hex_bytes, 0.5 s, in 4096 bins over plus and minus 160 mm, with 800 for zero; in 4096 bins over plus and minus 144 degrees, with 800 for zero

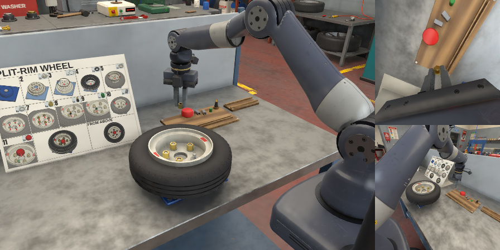R -17 474 1030, 0 100 0, 96 0 -28, 16. Base. Camera 573, 1 48 88, 100 -2 0

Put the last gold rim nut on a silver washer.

52E9176AE8027FF542FF9800800800
